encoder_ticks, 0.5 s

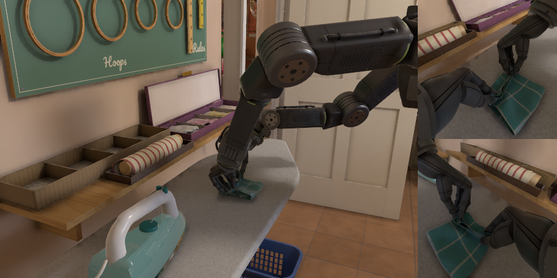R joints 36 -1 -48 65 36 -51 24, 531 128 917, -22 37 -90, 91 42 -5, 0, tips 11 30 105, 14 41 105, 3 41 105, -10 38 103, -23 40 92. L joints 91 43 -144 88 57 5 73, 517 207 917, -17 -38 -91, -96 28 6, 0, tips 13 -33 105, 20 -41 105, 3 -40 106, -10 -38 102, -23 -40 92. Torso joints 869. Base. Camera 90 1080 1366, 47 -83 -30, -87 -50 0
2458,2033,1497,2793,2454,1463,2324,0,11,30,105,14,41,105,3,41,105,-10,38,103,-23,40,92,3088,2540,404,3053,2695,2101,2884,0,13,-33,105,20,-41,105,3,-40,106,-10,-38,102,-23,-40,92,869,0,0,2048

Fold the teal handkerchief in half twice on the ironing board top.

2491,2035,1451,2738,2496,1508,2328,0,14,50,98,16,30,101,4,36,103,-10,38,103,-23,40,92,3075,2509,391,3012,2701,2122,2899,0,14,-52,98,17,-31,101,4,-33,102,-10,-38,102,-23,-41,92,868,0,0,2048
